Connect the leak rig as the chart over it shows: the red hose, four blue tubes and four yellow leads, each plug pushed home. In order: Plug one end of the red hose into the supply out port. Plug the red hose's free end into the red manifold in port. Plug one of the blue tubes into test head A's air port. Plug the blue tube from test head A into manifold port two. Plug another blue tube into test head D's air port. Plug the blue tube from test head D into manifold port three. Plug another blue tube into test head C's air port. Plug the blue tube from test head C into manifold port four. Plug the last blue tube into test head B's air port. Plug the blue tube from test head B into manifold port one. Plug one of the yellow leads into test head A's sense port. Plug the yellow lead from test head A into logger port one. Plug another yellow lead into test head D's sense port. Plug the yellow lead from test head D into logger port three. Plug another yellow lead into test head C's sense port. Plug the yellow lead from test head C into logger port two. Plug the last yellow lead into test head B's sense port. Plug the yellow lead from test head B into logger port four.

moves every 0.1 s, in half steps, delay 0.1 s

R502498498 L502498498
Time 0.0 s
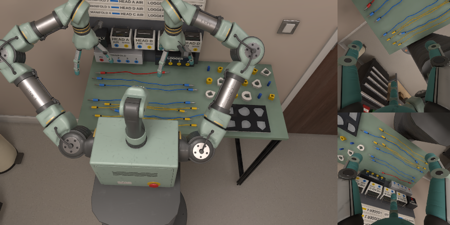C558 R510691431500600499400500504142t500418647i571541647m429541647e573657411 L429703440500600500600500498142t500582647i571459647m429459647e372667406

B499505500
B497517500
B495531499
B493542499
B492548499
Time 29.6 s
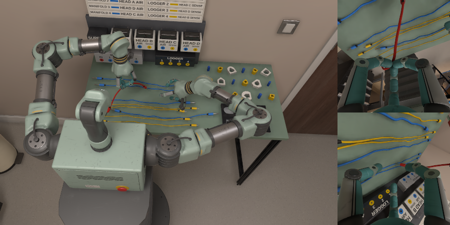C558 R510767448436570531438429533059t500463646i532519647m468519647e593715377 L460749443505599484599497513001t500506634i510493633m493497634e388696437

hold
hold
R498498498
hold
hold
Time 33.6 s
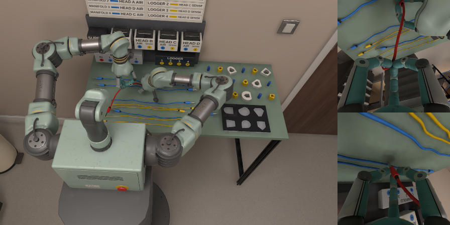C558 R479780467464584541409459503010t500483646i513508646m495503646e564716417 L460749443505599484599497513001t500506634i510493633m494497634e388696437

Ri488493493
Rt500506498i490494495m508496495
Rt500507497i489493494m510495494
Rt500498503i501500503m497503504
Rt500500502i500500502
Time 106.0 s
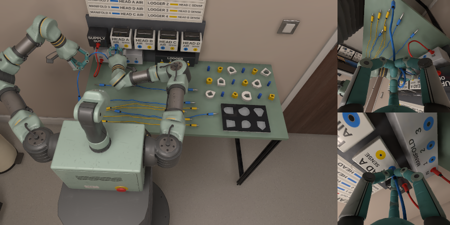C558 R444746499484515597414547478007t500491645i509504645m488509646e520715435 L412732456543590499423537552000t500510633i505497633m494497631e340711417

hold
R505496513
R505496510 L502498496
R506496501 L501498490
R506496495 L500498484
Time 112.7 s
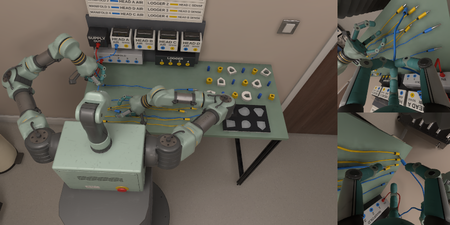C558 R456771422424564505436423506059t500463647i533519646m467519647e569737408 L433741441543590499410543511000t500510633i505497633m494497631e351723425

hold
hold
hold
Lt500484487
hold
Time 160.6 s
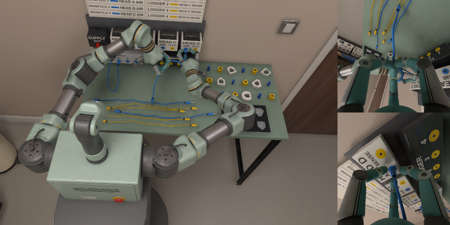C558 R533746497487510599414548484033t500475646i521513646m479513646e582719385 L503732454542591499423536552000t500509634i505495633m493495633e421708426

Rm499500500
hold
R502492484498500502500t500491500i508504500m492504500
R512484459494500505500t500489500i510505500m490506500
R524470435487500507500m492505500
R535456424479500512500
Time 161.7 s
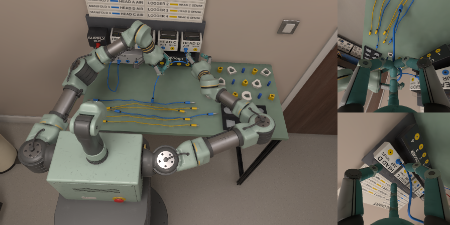C558 R544736476483532593408529473059t500463646i533519646m468519647e592708365 L503732452542591499421537549000t500509634i505495633m493495633e421709426

R524490419460498526500 L514498460486470499500
R520500420458498526500 L518498454484464502500
R520504420458498526500 L519500452482462502500
R520506420458496526500 L519502454484466500500
R522508417458496526500 L516506460486472499500
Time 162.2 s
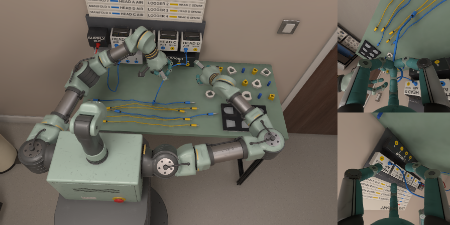C558 R549735460474552582406504468059t500463646i533519646m468519647e596706349 L507732445542591499413541528000t500509634i505495633m493495633e423711425

R522508417458496526500 L509510469490480499500
R522508417458496526500 L504516480494488501500
R522506419458496524500e502518482 L501522490496494500500e492500503
R520508420458496524500e502524478 L499526494e490498503
R515514426458496524500e501518486 L502524498e494500503
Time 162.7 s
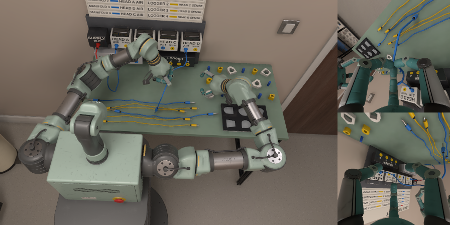C558 R554738441459568560409473469059t500463646i533519646m468519647e597714339 L510736439542591499410542511000t500509634i505495633m493495633e425715425

R505528433458496526500e501514492 L508520497
R494542444458498526500 L518514496
R481558456458498524500 L528510495
R472570465458498524500 L536506496
R465574469458496524500 L542504498
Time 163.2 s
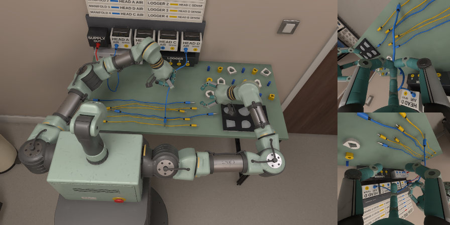C558 R554747428444574538418448479059t500463646i533519646m468519647e597717336 L513740439542591498410542511000t500509634i505495633m493495633e426716425

R463576474458498524500 L536502498
R463578474458498524500 L522500498
R461578474460498526500e497490547 L508496497
R459578474460496526500
R464566480466498521500e496494543 Le500494500
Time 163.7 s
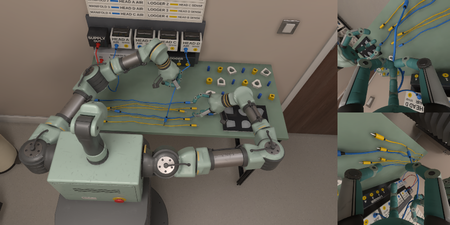C558 R546765422429569513430429497059t500463646i533519646m468519647e597714343 L519741439542591498410542511000t500509634i505495633m493495633e432714422

R479538488e496504537 Le498490500
hold
R496502496
R498498496500500500500
hold
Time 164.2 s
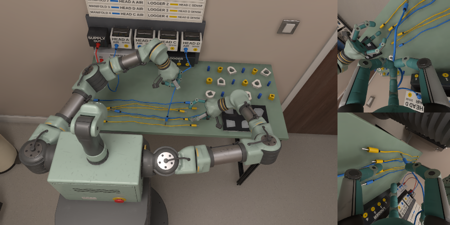C558 R542772420424565505436424506059t500463646i533519646m468519647e596715349 L519741439542591499410542511000t500509634i505495633m493495633e432713423

hold
hold
hold
R498496498
hold
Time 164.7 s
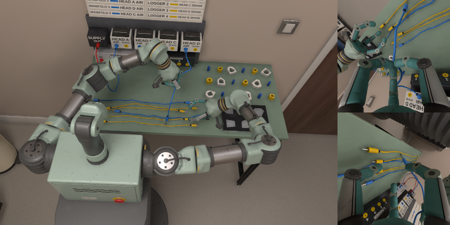C558 R542772420424565505436424506059t500463646i533519646m468519647e596715349 L519741439542591498410542511000t500509634i505495633m493495633e432713423

hold
hold
hold
hold
hold
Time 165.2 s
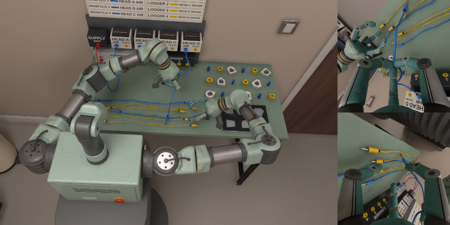C558 R542772420424565505436424506059t500463646i533519646m468519647e596715349 L519741439542591498410542511000t500509634i505495633m493495633e432713423

hold
hold
hold
hold
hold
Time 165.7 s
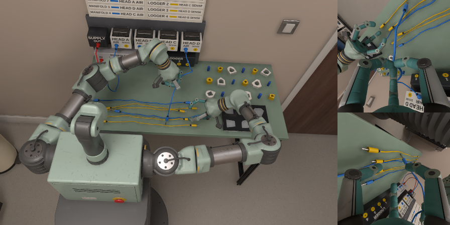C558 R542772420424565505436424506059t500463646i533519646m468519647e596715349 L519741439542591498410542511000t500509634i505495633m493495633e432713423

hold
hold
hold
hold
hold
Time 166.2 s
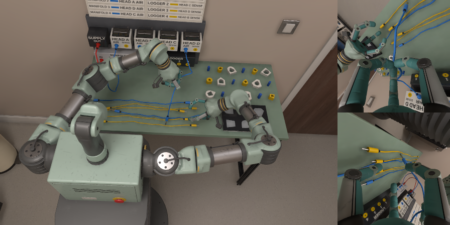C558 R542772420424565505436424506059t500463646i533519646m468519647e596715349 L519741439542591498410542511000t500509634i505495633m493495633e432713423

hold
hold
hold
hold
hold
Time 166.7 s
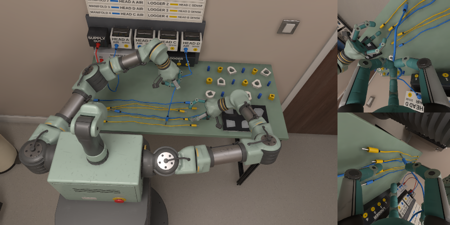C558 R542772420424565505436424506059t500463646i533519646m468519647e596715349 L519741439542591498410542511000t500509634i505495633m493495633e432713423

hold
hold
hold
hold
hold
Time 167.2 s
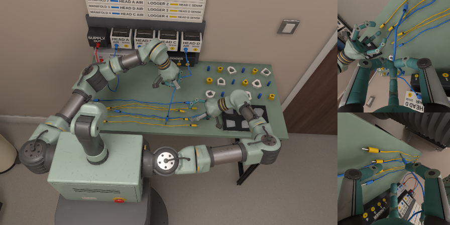C558 R542772420424565505436424506059t500463646i533519646m468519647e596715349 L519741439542591498410542511000t500509634i505495633m493495633e432713423

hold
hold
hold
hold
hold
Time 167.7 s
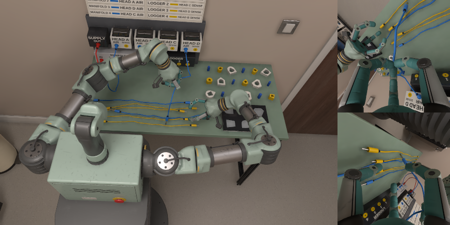C558 R542772420424565505436424506059t500463646i533519646m468519647e596715349 L519741439542591498410542511000t500509634i505495633m493495633e432713423

L499496492
L501494486
L501494486
hold
hold
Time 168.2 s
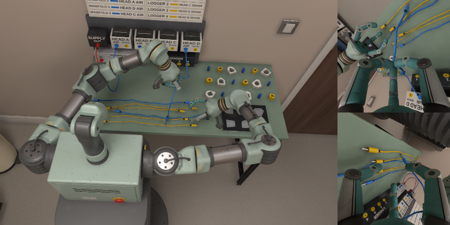C558 R542772420424565505436424506059t500463646i533519646m468519647e596715349 L520741437542591498410542511000t500509634i505495633m493495633e432713422

hold
hold
hold
hold
hold
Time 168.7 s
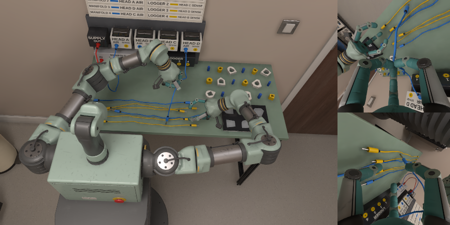C558 R542772420424565505436424506059t500463646i533519646m468519647e596715349 L520740437542591498410542511000t500509634i505495633m493495633e432713422

hold
hold
hold
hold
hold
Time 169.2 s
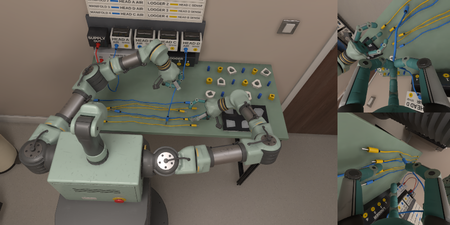C558 R542772420424565505436424506059t500463646i533519646m468519647e596715349 L520740437542591498410542511000t500509634i505495633m493495633e432713422

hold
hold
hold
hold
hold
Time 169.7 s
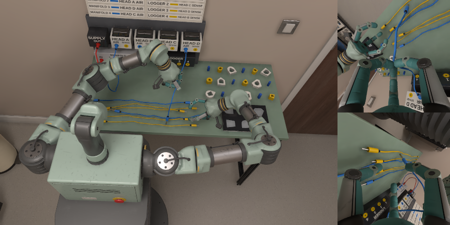C558 R542772420424565505436424506059t500463646i533519646m468519647e596715349 L520740437542591498410542511000t500509634i505495633m493496633e432713422

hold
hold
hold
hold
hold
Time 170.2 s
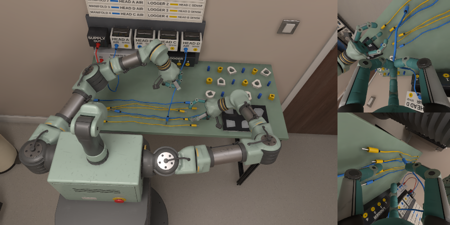C558 R542772420424565505436424506059t500463646i533519646m468519647e596715349 L520740437542591498410542511000t500509634i505495633m493496633e432713422

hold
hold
L499498494
L503498492
hold
hold
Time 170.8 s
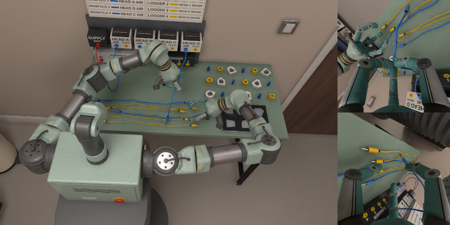C558 R542772420424565505436424506059t500463646i533519646m468519647e596715349 L520741437542591498410542511000t500509634i505495633m493496633e432713422

hold
L498496496
hold
R494498497498502498500t500503500i497498500m503498500
R471502493493508489500t500504500i496498500m504497500
R446506487488518479500t500504500i496498500m504497500
R428508485483524472500t500504500i496498500m504497500
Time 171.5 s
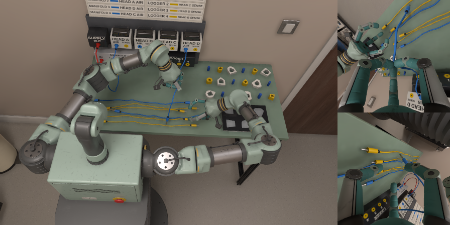C558 R541772419425566505434425508054t500465646i531517646m470518647e596714349 L521740436542591498410542511000t500509634i505495633m493496633e433713422

R422508484483528470500t500504500i496498500m504498500
R420510486483528470500t500499500i499500500m501500500
R420512488485526473500t500504499i494497498m506497498
R423512494488520479500t500502500i498499500m501499500
R428512501490516483500t500504499i495497498m506497498 L498498498
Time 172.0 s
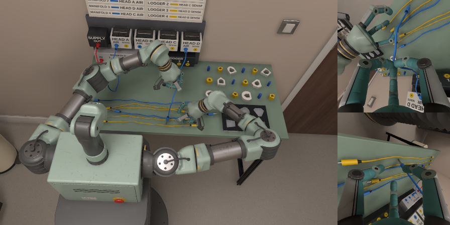C558 R525775417442581508423443530044t500469646i526515646m475515646e595712354 L521740436542591498410542511000t500509634i505495633m493496633e433713422

R433512509t500509497i489493496m512493495
R439512512t500501500i499499500m502499500
R457508510498502498500t500497502i505503503m494503503
Ri507504503
hold
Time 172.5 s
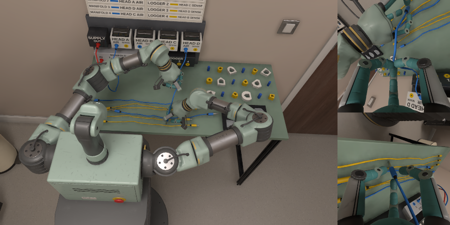C558 R512779419450586508422451538033t500474646i521512645m480512645e590707368 L521741436542591498410542511000t500509634i505495633m493496633e433713422

Rt500504500i497498500m504498500
Rt500505500
Rt500505500i496498500
Rt500505500i496498500m505497500
Rt500505500i496498500
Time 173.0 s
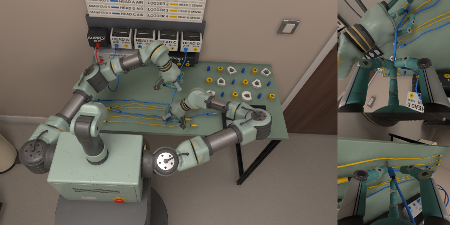C558 R511779419450586508422451538033t500476647i521512646m480512647e590707369 L521740436542591498410542511000t500509634i505495633m493496633e433713422

Rt500505500i496498500m504497500
Rt500505500i496498500m505497500
Rt500505500i496498500m505497500
Rt500505500i496498500m505497500
Rt500505500i496497500m505497500
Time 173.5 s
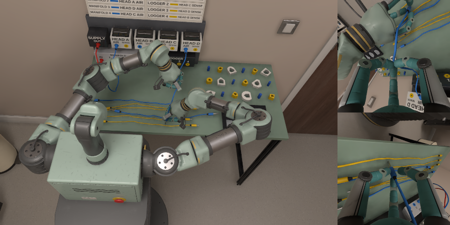C558 R511779419450586508422451538017t500484647i515509646m486508647e590707369 L521741436542591498410542511000t500509634i505495633m493496633e433713422

Rt500505500i496497500m505497500
Rt500503499i497498499m504498498
Rt500508496i490494494m511494493
Rt500513492i483490489m518490488
Rt500515491i481490487m519489487
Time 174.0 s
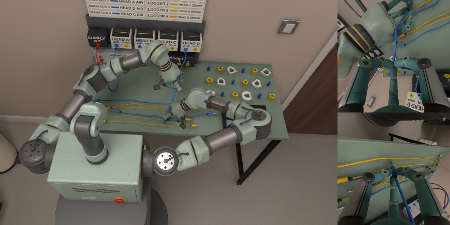C558 R511779419450586508422451538011t500487647i513508647m489506648e590707369 L521741436542591498410542511000t500509634i505495633m493496633e433713422

Rt500514492i482490488
R500494500502498500500m518490488 L496496498502500500500
R511482507511492491500 L488496501504506500500
R524466518522486484500 L478494504508512497500
R531456525530482477500 L473494507510516497500
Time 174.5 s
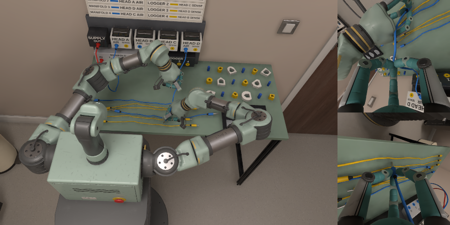C558 R512778419451587508421451536008t500489646i512507646m490505646e590707369 L520740436542591499410542512000t500509634i505495633m493496633e432713422

R533452527532480475500 L473494507510518497500
R535454527530480475500 L471494507510518499500
R537456526530478475500 L469492507510518499500
R533456529532478475500 L471492507510518499500
R529456529532478475500 L473492507510520497500
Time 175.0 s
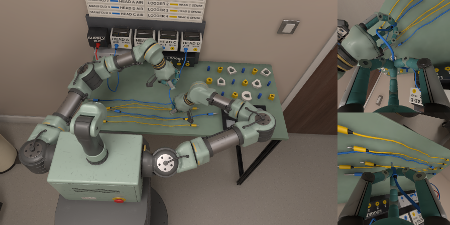C558 R520769426464591522409461513008t500489646i512507646m490505646e591704365 L515740439544590500413542527000t500509634i505495633m493496633e426713425

R523456532532480475500 L479492506510520497500
R520456534532480475500 L482492506510518497500
R516454539531480473500 L492492505508518499500
R514454539531480473500 L499492506510518499500
R514454539532480475500 L499492506510518499500
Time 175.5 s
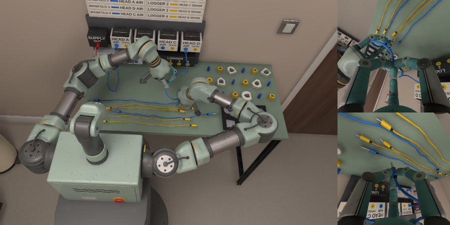C558 R526760434476589539403478490008t500489646i512507646m490505646e591702363 L511738441545589500419541542000t500509634i505495633m493496633e421713426

R514456539532478475500 L497494506510518497500
R516456539532478475500 L493492507510518497500
R516456541532478475500 L490492505510518497500
R514458541532480475500 L490492505510520497500
R514460539532480475500 L492494505510520497500
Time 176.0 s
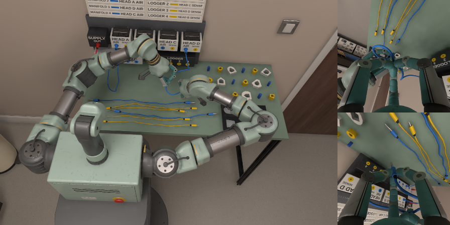C558 R530751444485581557404502472008t500489646i512507646m490505646e591700364 L510737443546589500426539555000t500509634i505495633m493496633e420711426

R512464535534480475500 L494494505510518497500
R513468531534478475500 L495494507510518499500
R511472529532478475500 L497492506510518499500
R511474527532478475500 L499492506510518499500
R511474527532480475500e505510491 L497492506510518497500
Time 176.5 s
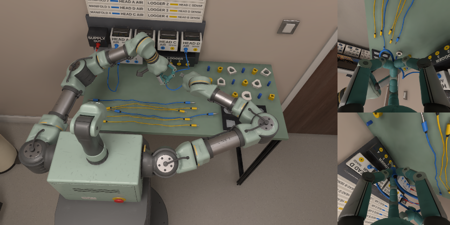C558 R533744452489568573412528461008t500489646i512507646m490505646e592702362 L510736444548588500436535568000t500509634i505495633m493496633e419710426

R511476527532480475500 L493492507510518497500
R509476527532480477500 L489492507510518497500
R509478527532478477500m518491488 L487494507510518497500
R509478525532478475500 L486492505510520497500
R511478527534478475500m519490488 L486492505510520499500t500484487i483512482m519511482
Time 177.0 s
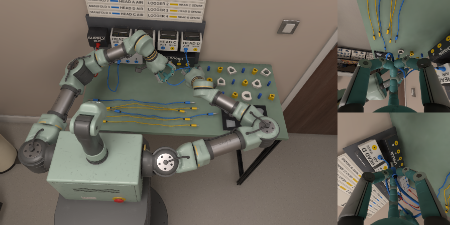C558 R536739459488551585427553457008t500489646i512507646m490505646e593705360 L509735447549587499447531579000t500509634i505495633m493496633e417709427

R509478527534480475500 L486492505510520499500t500493496i492507493m510506493
R507478527532480475500 L484492506510518499500t500515509i514494509m488494509
R504480520524486476500 L488494503t500532512i530486512m473484512
R501484514514494477500 L492496501t500536511i535482513m467481512
R499488506506498483500 Lt500522504i523487506m477487506
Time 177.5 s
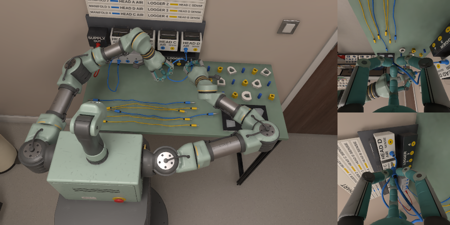C558 R538734466482534593445575462008t500489646i512507646m490505646e594709358 L506734448550587499458525587024t500523642i516490640m484491641e415708427

Lt500508501i511494502
hold
hold
hold
hold
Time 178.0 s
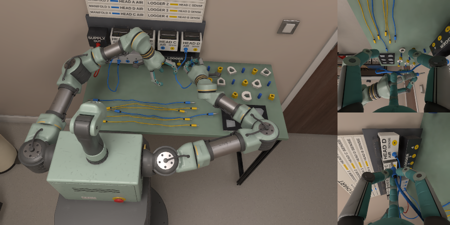C558 R538733467484532593451580464008t500489646i512507646m490505646e594708359 L506734448550587499459525588074t500545646i539478646m461478647e415708427

hold
hold
R498494502503502492500 L492488497e504502500
R501492506504502483500 L484476498
R499490508506502477500 L472454499
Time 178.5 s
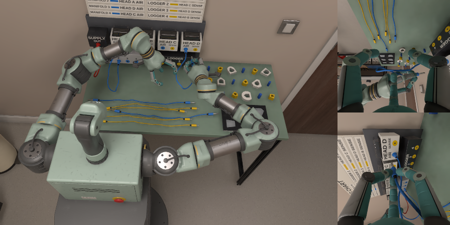C558 R538733467485532594453581465008t500489646i512507646m490505646e593708359 L506733448550587499459525587074t500545646i539478646m461478647e415708427

R499488510506502475500 L460436500
R501488510505504473500 L445424495502502500500
R501486510505504473500 L431422491502504502500
R499488510506502475500 L414434484503510506500
R493490509506502477500 L399450480503514510500
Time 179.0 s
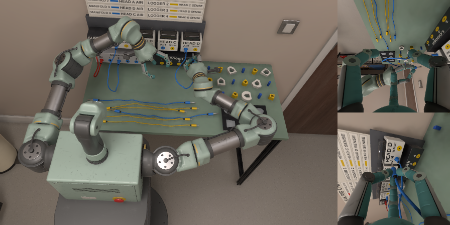C558 R539731470493530595468590469008t500489646i512507646m490505646e592706363 L495720448549587499460524588074t500545646i539478646m461478647e408701428

R477494508504502480500 L385472475505518512500
R458496506504502483500e479482548 L373484473507520513500
R434498505503502488500 L366492471508522515500
R416500502 L364494469510524517500
R400502502502500496500 L368496467508524517500
